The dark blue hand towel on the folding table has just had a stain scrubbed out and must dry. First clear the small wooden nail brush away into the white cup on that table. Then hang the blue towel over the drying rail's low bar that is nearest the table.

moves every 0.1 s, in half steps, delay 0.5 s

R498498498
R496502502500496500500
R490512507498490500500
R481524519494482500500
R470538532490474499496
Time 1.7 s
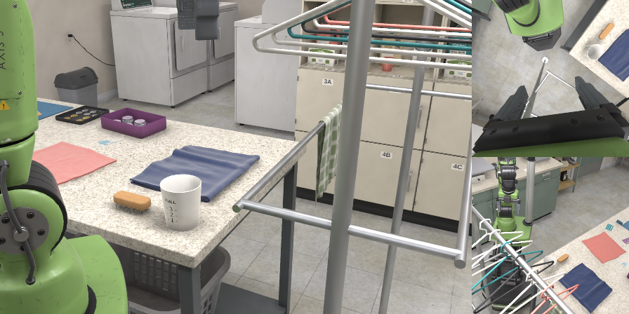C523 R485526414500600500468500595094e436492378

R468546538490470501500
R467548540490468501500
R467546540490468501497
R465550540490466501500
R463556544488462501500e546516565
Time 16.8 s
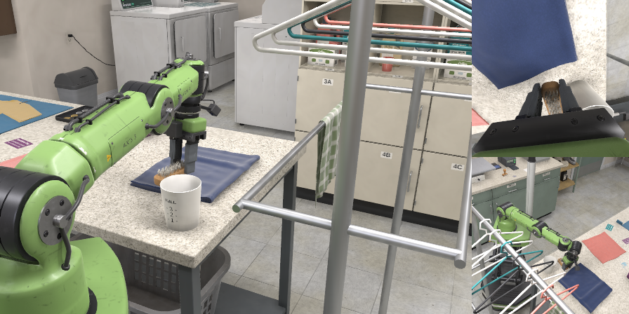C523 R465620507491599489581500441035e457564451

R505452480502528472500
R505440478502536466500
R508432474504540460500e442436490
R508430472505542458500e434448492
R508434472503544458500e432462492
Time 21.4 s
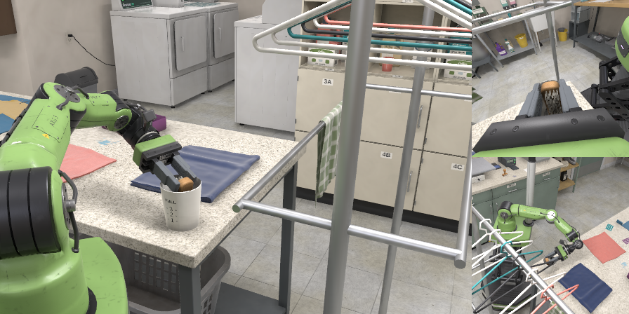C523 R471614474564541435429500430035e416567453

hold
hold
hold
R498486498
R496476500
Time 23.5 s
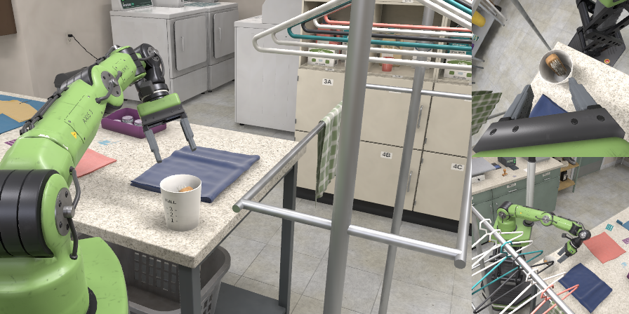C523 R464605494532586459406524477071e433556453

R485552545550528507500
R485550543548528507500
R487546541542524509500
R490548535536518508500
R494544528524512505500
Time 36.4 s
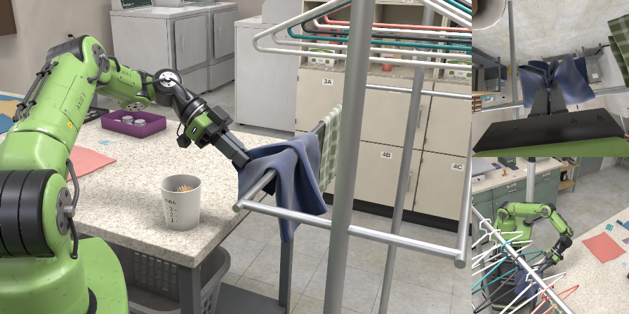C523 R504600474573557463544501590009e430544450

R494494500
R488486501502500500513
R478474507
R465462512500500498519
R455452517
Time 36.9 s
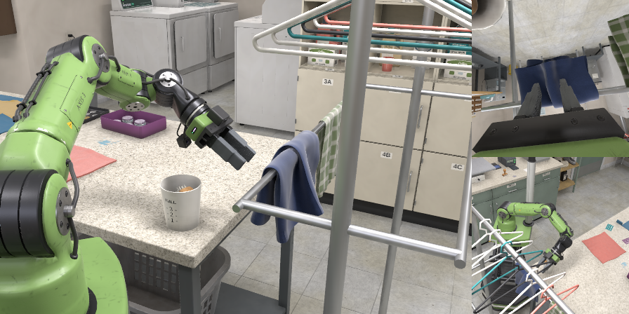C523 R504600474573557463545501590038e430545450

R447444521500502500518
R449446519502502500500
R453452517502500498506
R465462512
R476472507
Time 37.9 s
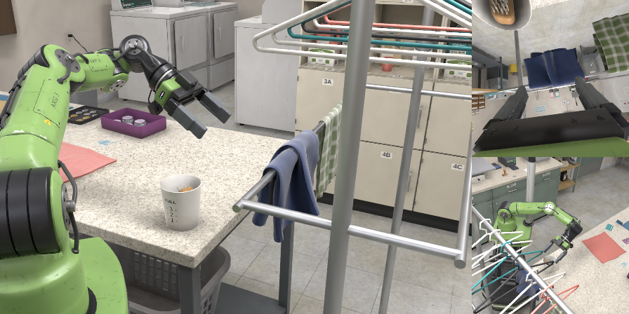C523 R486582482574557464545499589094e417550450

hold
R500496496
hold
hold
R500498496
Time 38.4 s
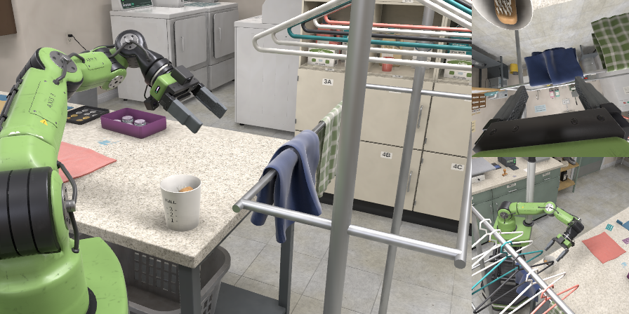C523 R485581483574557464545499589094e417550450

hold
hold
hold
hold
hold
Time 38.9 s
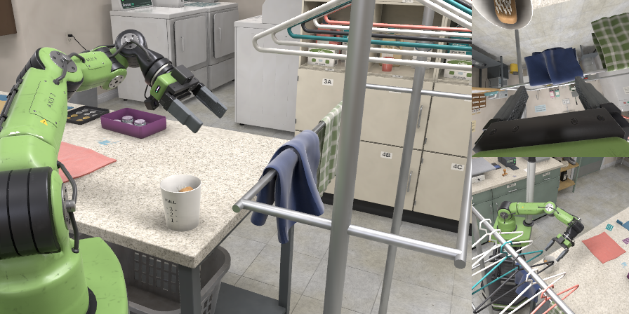C523 R485580482574557463545499589094e417550450

hold
hold
hold
hold
hold
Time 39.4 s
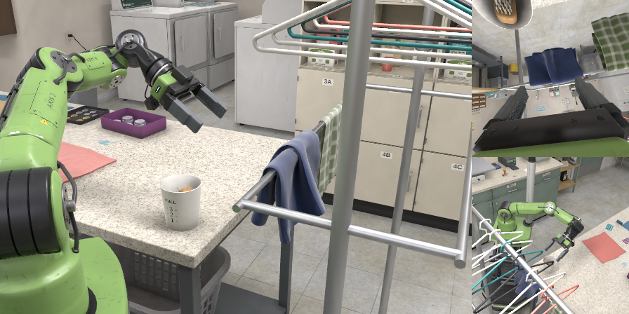C523 R485580482574557463545499589094e417550450

hold
hold
hold
hold
hold
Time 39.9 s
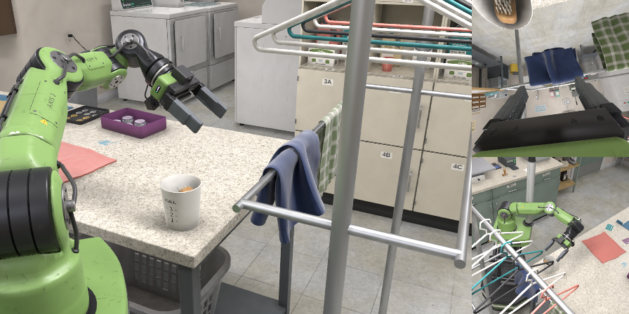C523 R485580482574557463545499589094e417550450

done
